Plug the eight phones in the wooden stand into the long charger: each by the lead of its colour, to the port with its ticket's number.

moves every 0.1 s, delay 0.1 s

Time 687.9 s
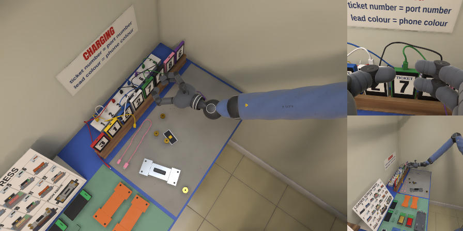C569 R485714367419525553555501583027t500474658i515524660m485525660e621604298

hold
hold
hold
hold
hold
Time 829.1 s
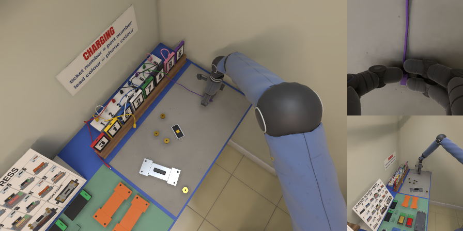C569 R545765374493599489548513587002t500485658i515507660m485513660e558606291

R501496499i500497499
Rt500504498
Rm500496498
Ri500497498
hold
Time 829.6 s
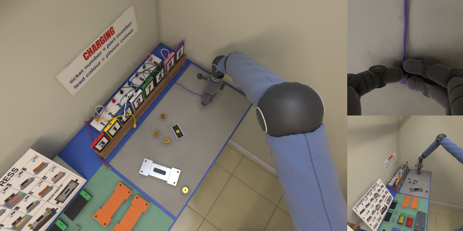C569 R545764374493599489548513587002t500485658i515506660m485513660e558605291

R501498498
R500497498
Ri500497499
hold
hold
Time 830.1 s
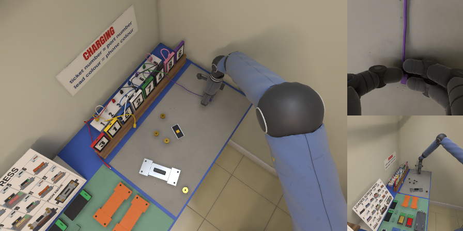C569 R545764374493599489548513587002t500485658i515506660m485513660e558605291

R502495499t500507496i500495497m500494497
R502491499t500509495i500494496m500493496
R501488499m500492496
R501487499
R501488500i500494497
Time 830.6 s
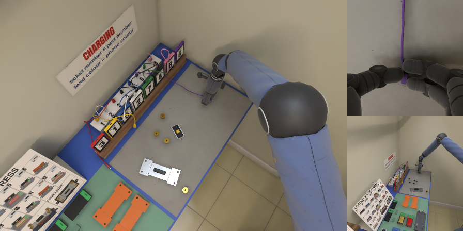C569 R545760374493599489548513587001t500486659i515505659m485513660e558602289

R500491500
R500495500
R501497499
hold
hold
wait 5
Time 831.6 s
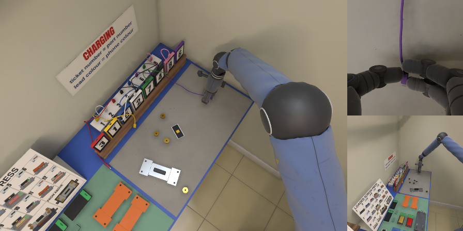C569 R545758374493599489548513587001t500486659i515505659m485513660e559601289

R498491503503501502500
R494482508507502505500
R489469515512503509500
R486459520515504512500
R487454522517504516500
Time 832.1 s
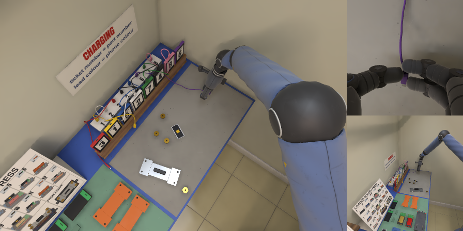C569 R540747381481598505550505586001t500486659i515505659m485513660e562592284

R490455522518505519500
R493456522518505522500t500509495
R495459522517504524500
R492461526517503525500i500495497
R487464531516502525500i500497499m500490496
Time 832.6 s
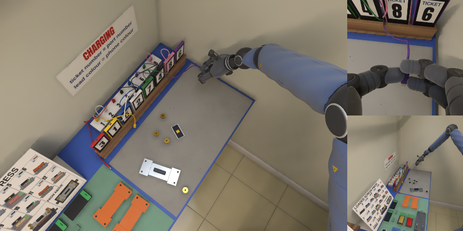C569 R534724395448577536557499582000t500488658i515501657m485514661e582581281

R479468536516501524500
R474473539515500524500
R469482541512499522500
R467491541509499519500
R467500535506499515500
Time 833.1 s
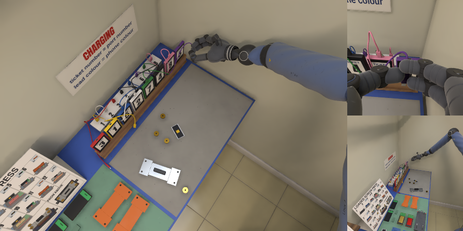C569 R520711414425545549556502583000t500488658i515501658m485514662e597595293

R500499500500500500500
R499500501
hold
hold
hold
R498498502503503500500
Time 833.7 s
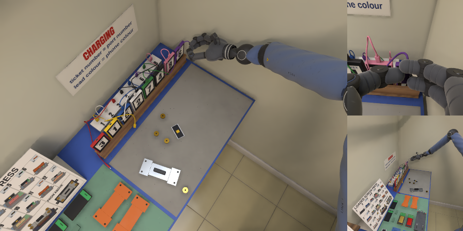C569 R520711414426545549556502583000t500488658i515501658m485514662e597595293

R493499506507506500500
R486501509512509500500
R480501511516511501500
R479503513516511502500
R480504514514510503500
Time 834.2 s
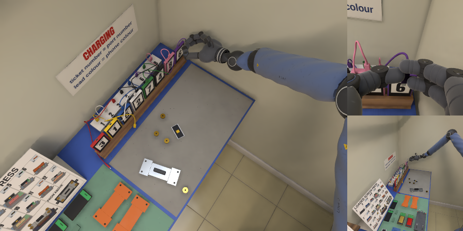C569 R514712420433534566567488573000t500488658i515501658m485514662e592597294

R483506512510507504500
R486507510507504505500
R491506508504502504500
R494503504503501503500t500508497i500497499m500489494
R497499501
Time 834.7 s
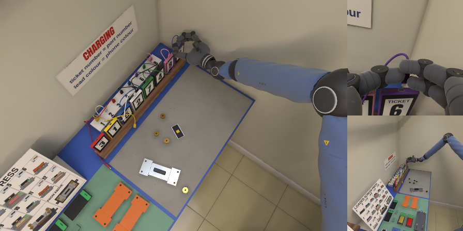C569 R506716427438520576574483565000t500488658i515501658m485514663e589607300

hold
hold
hold
hold
hold
R500499499
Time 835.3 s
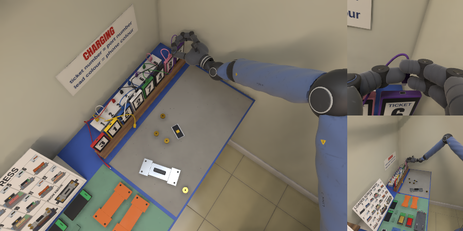C569 R506716427438519576574483565000t500489658i515501658m485515663e589608300

hold
R500498499
hold
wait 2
R502499498
R503500497500501501500
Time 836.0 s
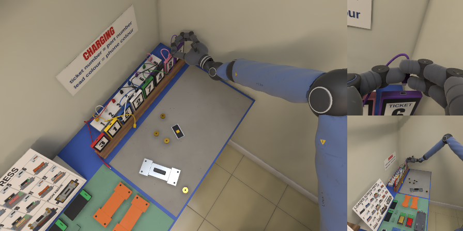C569 R505716427438519576574483565000t500489658i515501658m485515663e589608300

R504501496500502502500
R505502495501503502500
R505502496
R503501497500501501500
R502500498
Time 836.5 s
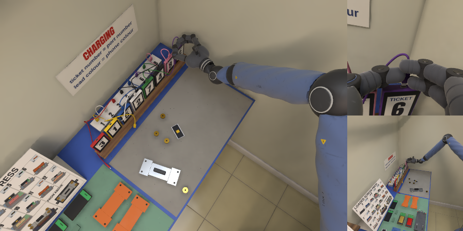C569 R507718425440517578577485562000t500489658i515501658m485515663e590608300

hold
hold
hold
R500499499501500501500
R500500500501500502500
R501501500501500502500
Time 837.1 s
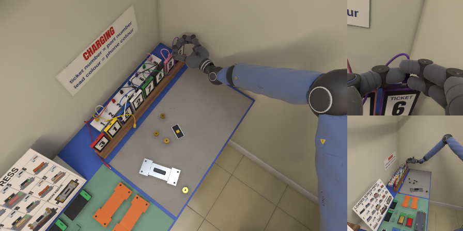C569 R507718425440515578577486562000t500489658i515501658m485515663e590610301

R501501500502500502500
R501501500502500502500
R501501500501500502500
R502500499501500501500
hold
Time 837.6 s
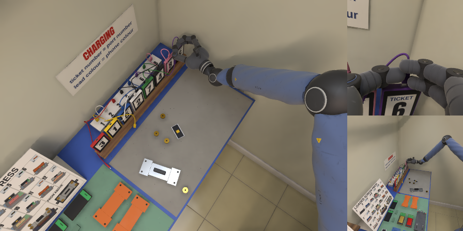C569 R507719426439512579578486562000t500489658i515501658m485515663e589612302

R501500499
hold
hold
R501501499501500501500
R502502498501500502500
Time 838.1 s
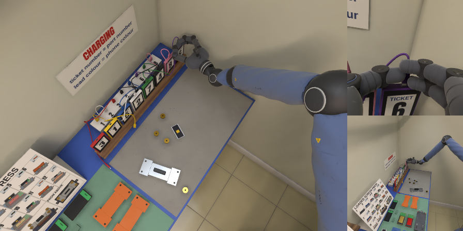C569 R507719426439511579578486562000t500489658i515501658m485515663e589613302

R502503498501500502500
R502502498501500502500
R501501499501500501500
R501500499
hold
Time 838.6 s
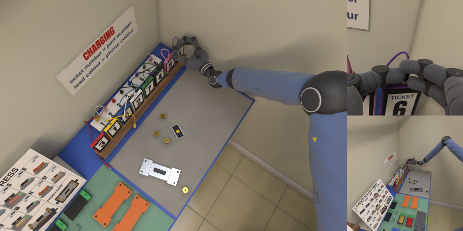C569 R507720425439508579578487561000t500489658i515501658m485515663e589615303

hold
R502499500499497501500
R502498500498494502500
R502499499498495501500
hold
